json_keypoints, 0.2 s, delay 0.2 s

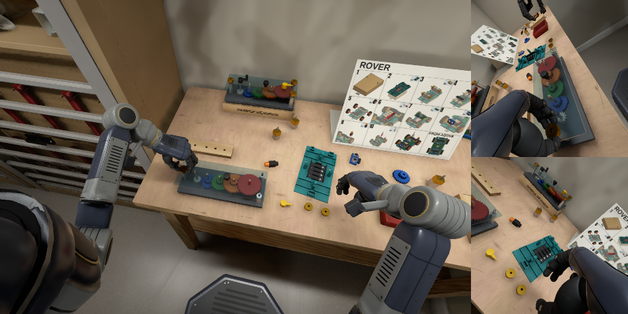R 399 -218 144, 0 0 -100, 97 26 0, 36, tips 15 21 124, 24 72 126, 6 72 125, -10 40 66, -21 39 59. L 435 259 83, 0 0 -100, -22 97 0, 16, tips 14 -31 124, 24 -62 125, 6 -62 124, -9 -40 59, -21 -40 54. Base. Head 12 55. Camera 103 16 685, 56 12 -82, 21 -98 0
{"right": {"points": [398.8, -217.7, 264.3, 371.4, -225.6, 144.4, 425.6, -211.1, 144.2], "thumb": [14.9, 21.1, 124.3], "index": [23.8, 72.0, 125.5], "middle": [5.8, 72.2, 125.4], "ring": [-9.7, 40.1, 66.1], "little": [-20.8, 38.7, 59.3]}, "left": {"points": [435.5, 258.6, 202.8, 431.0, 276.4, 82.8, 439.2, 240.9, 82.7], "thumb": [14.2, -30.7, 124.0], "index": [24.0, -61.9, 124.9], "middle": [5.5, -62.3, 124.5], "ring": [-9.5, -40.4, 59.4], "little": [-21.0, -40.3, 53.6]}, "base": [0.0, 0.0, 0.000], "head": [0.209, 0.961]}

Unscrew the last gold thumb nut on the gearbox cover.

{"right": {"points": [399.0, -218.1, 264.1, 371.6, -225.9, 144.2, 425.7, -211.4, 144.0], "thumb": [14.8, 20.5, 124.4], "index": [23.7, 71.8, 125.0], "ring": [-9.7, 40.1, 66.2], "little": [-20.7, 38.7, 59.3]}, "left": {"points": [435.2, 257.9, 203.2, 426.7, 264.6, 83.2, 443.3, 250.9, 83.2], "thumb": [17.0, -49.7, 117.0], "index": [22.1, -52.2, 121.8], "middle": [5.6, -54.9, 121.4], "ring": [-10.5, -41.6, 56.7], "little": [-21.1, -41.3, 51.1]}, "base": [0.1, 0.0, 0.000], "head": [0.208, 0.959]}
